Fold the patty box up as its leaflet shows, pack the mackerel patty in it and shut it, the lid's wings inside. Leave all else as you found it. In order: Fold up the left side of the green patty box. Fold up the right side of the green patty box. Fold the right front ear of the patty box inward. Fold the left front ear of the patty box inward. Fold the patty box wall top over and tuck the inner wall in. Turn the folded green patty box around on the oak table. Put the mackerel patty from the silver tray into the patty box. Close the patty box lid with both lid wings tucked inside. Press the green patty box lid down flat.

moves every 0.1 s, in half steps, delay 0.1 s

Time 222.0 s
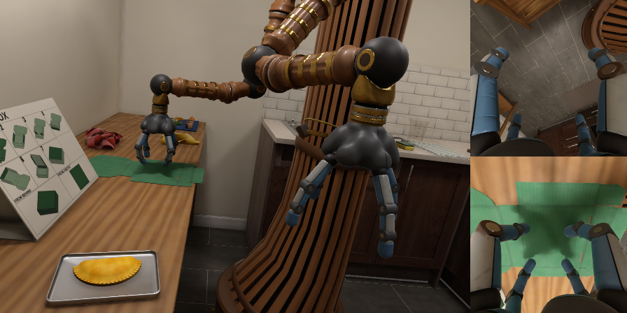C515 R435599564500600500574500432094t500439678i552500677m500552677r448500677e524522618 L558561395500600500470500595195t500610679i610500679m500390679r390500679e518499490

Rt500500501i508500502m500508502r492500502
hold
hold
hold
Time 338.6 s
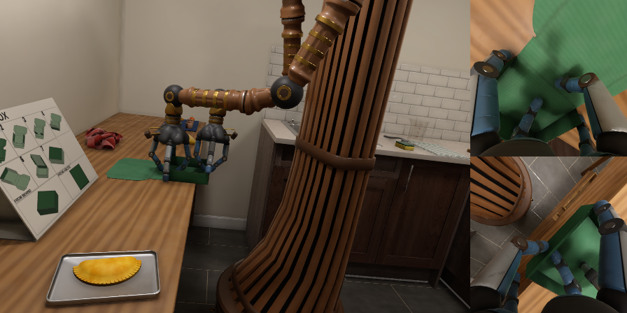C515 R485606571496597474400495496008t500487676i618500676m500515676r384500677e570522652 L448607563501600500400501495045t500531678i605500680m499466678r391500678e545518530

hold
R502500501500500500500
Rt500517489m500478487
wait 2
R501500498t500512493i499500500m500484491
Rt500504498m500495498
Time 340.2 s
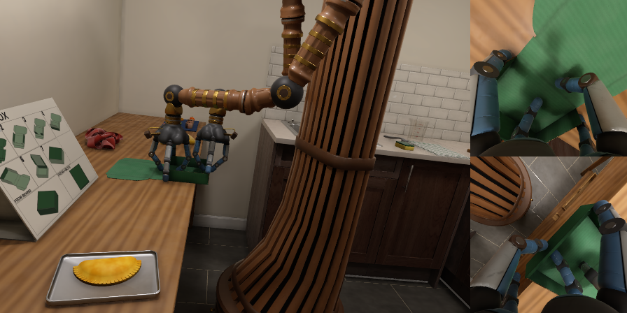C515 R485606571497596473400496496014t500484676i618500676m500518676r384500677e569522652 L448607563501600500400501495045t500531678i605500680m499466678r391500678e545518530

R497506497490498492500m500499500
R498506495490498494500
hold
Rm500498500
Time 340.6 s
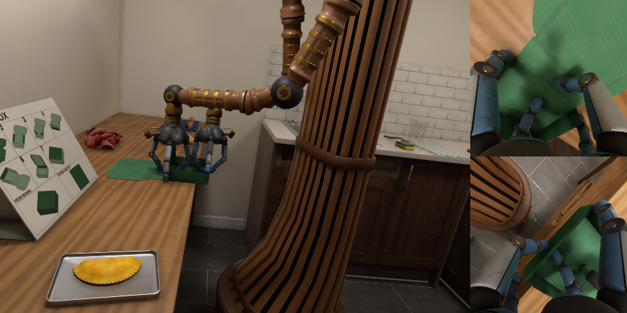C515 R485607570502595468400500495015t500484676i618500676m500518676r384500677e568522651 L448607563501600500400501495045t500531678i605500680m499466678r391500678e545518530

Rt500501499
hold
hold
Rt500499501i527500482m500498499r470500481
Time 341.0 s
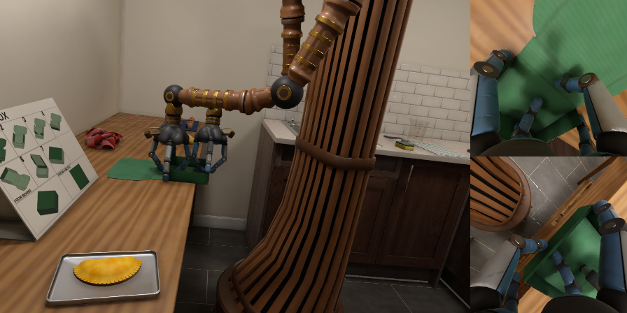C515 R485607570501595468400500495015t500483676i618500676m500517677r384500677e568522651 L448607563501600500400501495045t500531678i605500680m499466678r391500678e545518530

Rt500507497i522500487m500487493r476500486
Rt500514491i509500494m500477485r489500494
Rt500516490i492500505m500475484r507500505
Rt500516490i492500506m500477485
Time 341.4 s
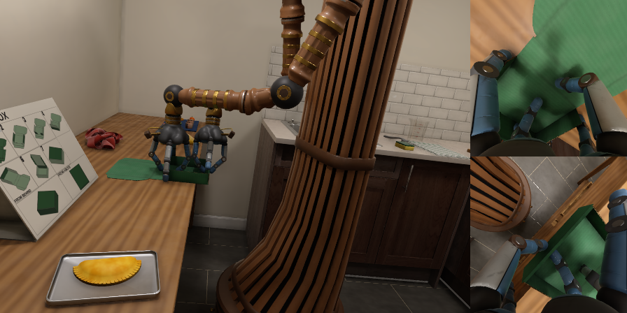C515 R485607570502595468400500495010t500485675i634500667m500514675r365500667e568522651 L448607563501600500400501495045t500531678i605500680m499466678r391500678e545518530

R504500500i492500505r508500505
R506500500i492500505m500479486r507500504
Ri493500504r507500504
Ri493500504m500478486r507500504
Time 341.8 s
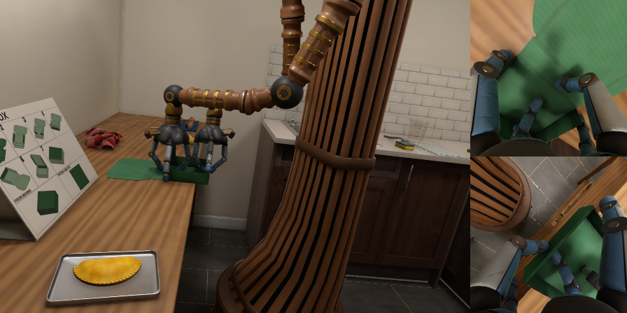C515 R485607570501595468400500495008t500486675i626500672m500514675r374500672e568522651 L448607563501600500400501495045t500531678i605500680m499466678r391500678e545518530

hold
Ri495500502r504500502
hold
Ri497500501r503500501
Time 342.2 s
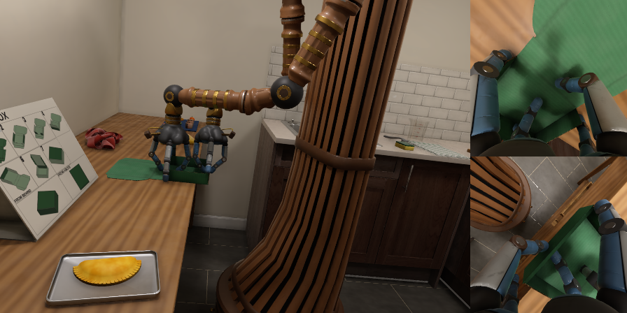C515 R485607570501595468400500495007t500487675i619500676m500513675r380500675e569522651 L448607563501600500400501495045t500531678i605500680m499466678r391500678e545518530

Ri497500501
Rt500514491m500480487r503500501
hold
hold
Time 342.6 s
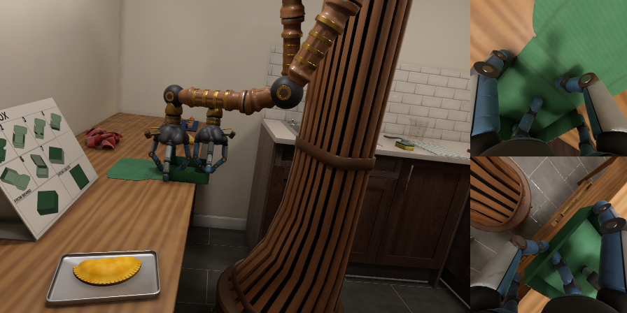C515 R485607570502595468400500495005t500487675i618501676m500512674r383500677e569522651 L448607563501600500400501495045t500531678i605500680m499466678r391500678e545518530

hold
hold
hold
hold
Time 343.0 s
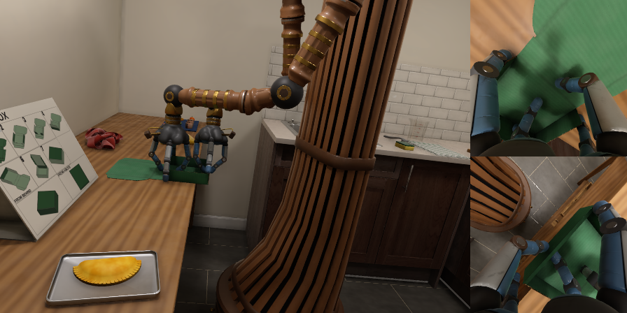C515 R485607570502595468400500495005t500487674i617501676m500511674r384500677e569522651 L448607563501600500400501495045t500531678i605500680m499466678r391500678e545518530

hold
hold
hold
hold
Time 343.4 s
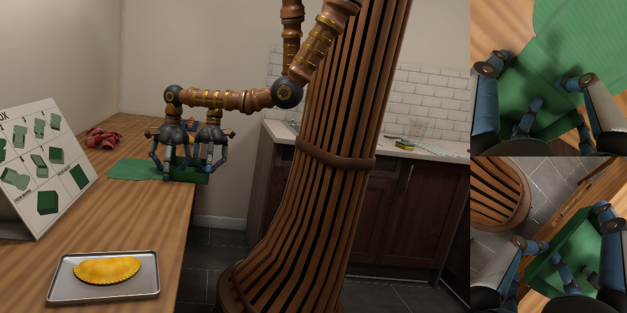C515 R485607570502595468400500495004t500488674i618501676m500511674r384500677e569522651 L448607563501600500400501495045t500531678i605500680m499466678r391500678e545518530

hold
hold
Rt500514491m500482489r501500500
hold
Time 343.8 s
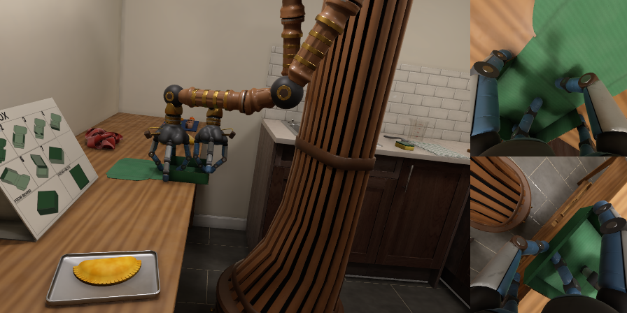C515 R486607570502595468400500495003t500488674i618501676m500510674r384500677e569522651 L448607563501600500400501495045t500531678i605500680m499466678r391500678e545518530

hold
Rt500511493i497499502m500487492r501500501
R503498499t500509495m500491495
R504498500i497499501
R504500500t500512493m500487492r500500499
R504500500t500513491i498500501m500484489r499500499
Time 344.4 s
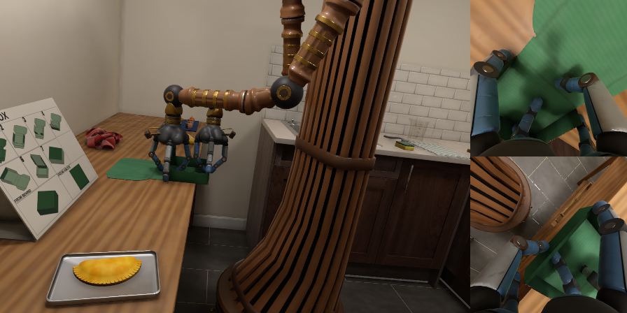C515 R486607570501595467400500495004t500488675i617500676m500511675r386500678e569522652 L448607563501600500400501495045t500531678i605500680m499466678r391500678e545518530

Rt500514491i499500501m500482488
Rt500515490m500481487
Rm500480487
hold
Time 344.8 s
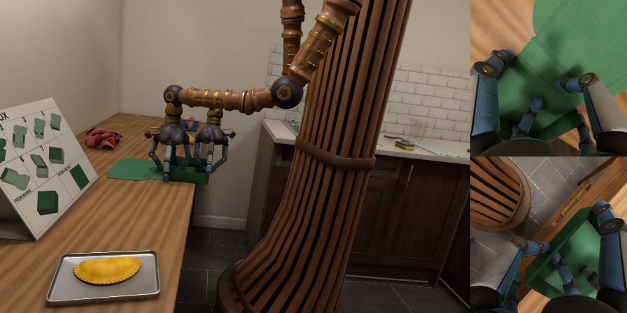C515 R486607570501595467400500495002t500489674i617501676m500510675r385500677e569522652 L448607563501600500400501495045t500531678i605500680m499466678r391500678e545518530

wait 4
R504498500
hold
hold
hold
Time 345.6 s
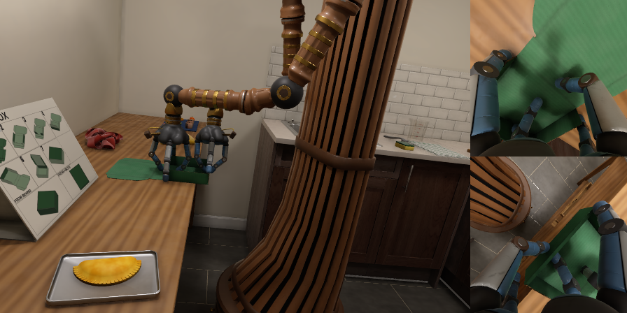C515 R486607570501595467400500495001t500490674i617501677m500510675r385500677e569522652 L448607563501600500400501495045t500531678i605500680m499466678r391500678e545518530

R502500501
R502502501
R503504499t500512493i498499501m500484490
Rt500509495i497499501m500488493r501500501
Rt500511493m500485491
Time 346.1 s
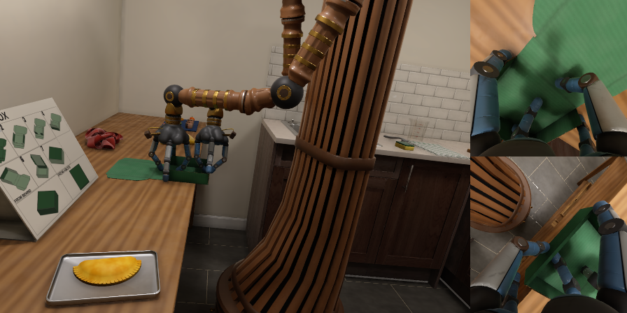C515 R486607570501594467400500495000t500490674i617501676m500510675r385500677e569522652 L448607563501600500400501495045t500531678i605500680m499466678r391500678e545518530

Rt500513491i498499501m501482488
Rt500514490m501480486r499500500
R500504500
Rm500480487
hold
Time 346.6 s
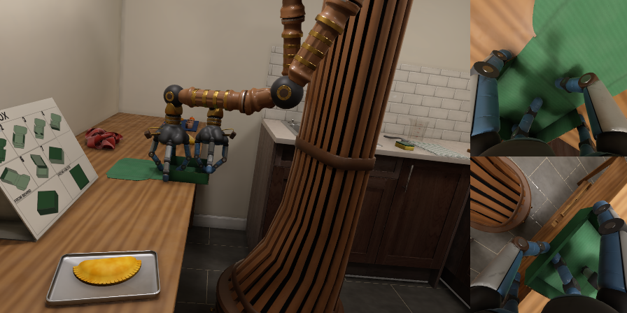C515 R486607570501594467400500495000t500490674i617500676m500510675r384500677e569522652 L448607563501600500400501495045t500531678i605500680m499466678r391500678e545518530

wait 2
R500506500
hold
R500508500
hold
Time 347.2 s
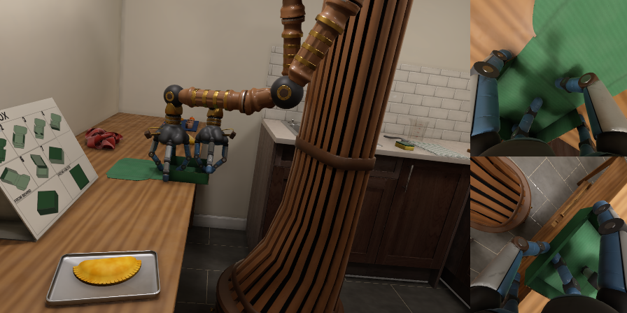C515 R486607570501594467400500495000t500490674i617500676m500510675r384500677e569522652 L448607563501600500400501495045t500531678i605500680m499466678r391500678e545518530

R500510500
hold
hold
hold
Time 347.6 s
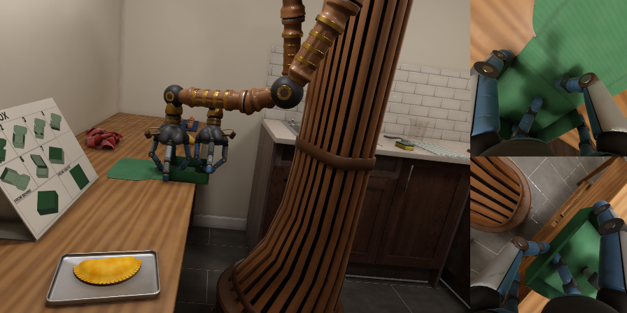C515 R486608570502594467400500495000t500490674i617500676m500510675r384500677e569522652 L448607563501600500400501495045t500531678i605500680m499466678r391500678e545518530

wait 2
R500506500t500507495i499500500m500490494
R502504501t500501500i500500501m500499500
R502502501t500499500i500500501m500501500
R500498500i499500500
R501498498i501500499
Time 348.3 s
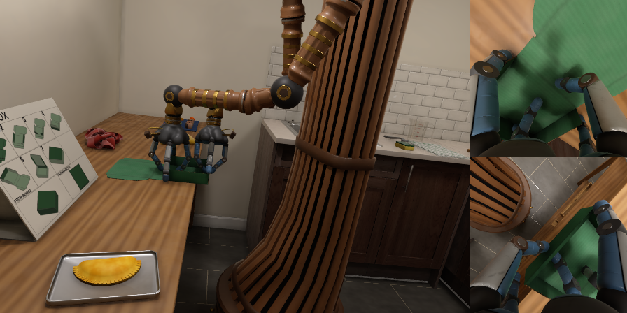C515 R486607570502595467400500495005t500488675i618500677m500512675r384500677e569522652 L448607563501600500400501495045t500531678i605500680m499466678r391500678e545518530

hold
Ri499500500
hold
Rt500502499m500498499
hold
Rt500500499i499500501m500500499
Rt500498499m500503499
Rt500497498
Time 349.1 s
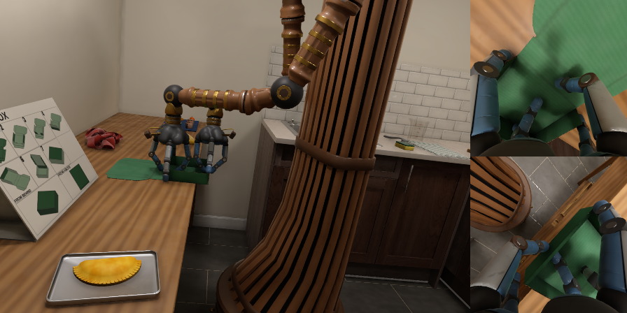C515 R486607570502595468400500495006t500487675i618500676m500512675r384500677e569522652 L448607563501600500400501495045t500531678i605500680m499466678r391500678e545518530

hold
R502498501t500499500
R500484500502500501500
R501470498504500502500t500501501
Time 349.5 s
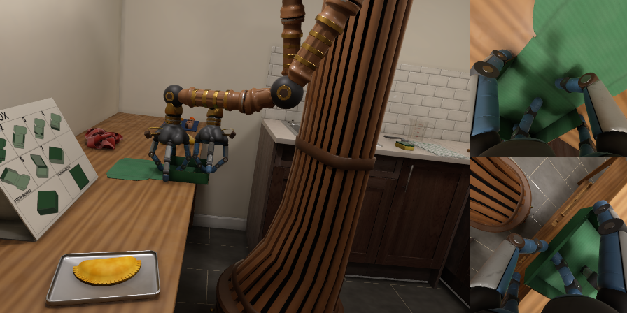C515 R486607570501595468400500495011t500485673i618500677m500515674r384500677e569522652 L448607563501600500400501495045t500531678i605500680m499466678r391500678e545518530

R505460498507502509500t500497503i513500493m500504502r487500493
R510458498507506518500t500494504i520500488m500506503r480500488
R522464499509508525500t500493504i520500487m500507504r479500487
R532474501509508530500i514500490m500505503r484500489
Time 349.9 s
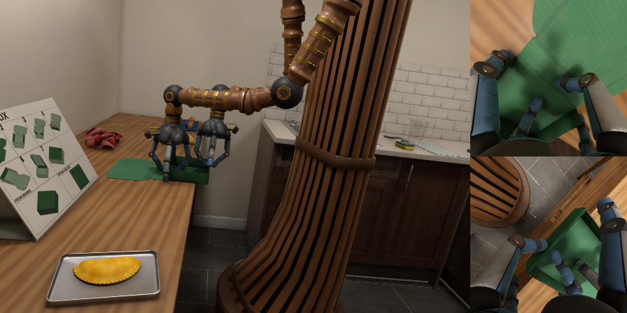C515 R486598570491596472400490498019t500481677i632500669m500519676r370500669e575520656 L448607563501600500400501495045t500531678i605500680m499466678r391500678e545518530

R530490500507508529500t500497501i510500492r489500491
R522506499506506526500i507500494m500502501r493500494
R512508498504502517500
R505502498501500507500m500501500r497500497
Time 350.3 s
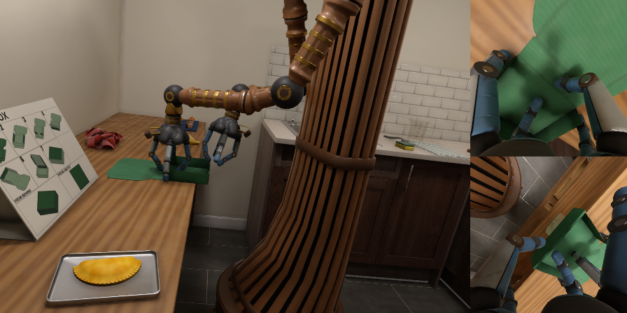C515 R492597571472594479404471501027t500477678i644500659m500523679r358500661e582517661 L448607563501600500400501495045t500531678i605500680m499466678r391500678e545518530

Rr496500496
Rr496500496
Rr497500497
R500504500
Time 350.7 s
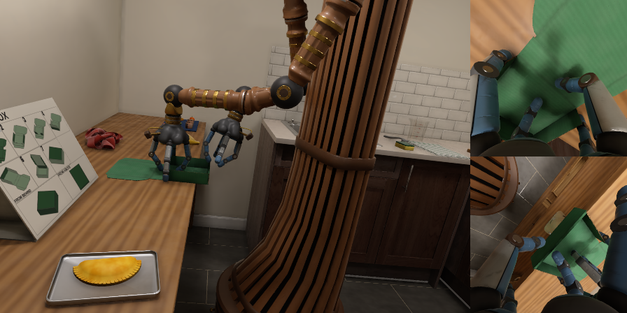C515 R491597571470593479405470501027t500477678i645500658m500523679r358500661e582516661 L448607563501600500400501495045t500531678i605500680m499466678r391500678e545518530

R500506500
R503506499r497500497
R503504499r497500497
R502504501r497500497
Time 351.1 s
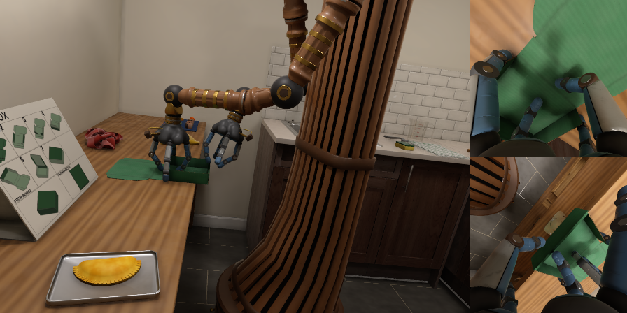C515 R491598571470593479405470501027t500477678i645500658m500523679r360500663e582516661 L448607563501600500400501495045t500531678i605500680m499466678r391500678e545518530

R502504501r494500494
R503504499
R503504499
R501504498
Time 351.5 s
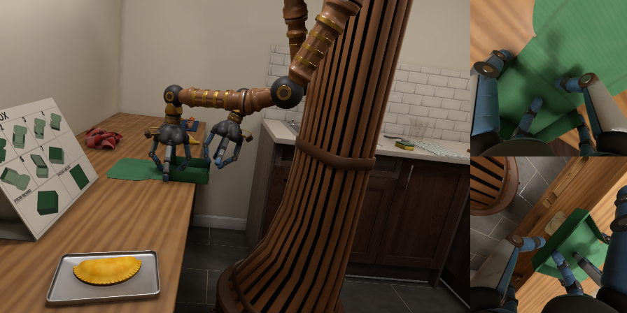C515 R491599571470593479405470501027t500477678i645500658m500523679r360500663e582516661 L448607563501600500400501495045t500531678i605500680m499466678r391500678e545518530

R503506499
R503508499
R503508499m500501501
R503510499
hold
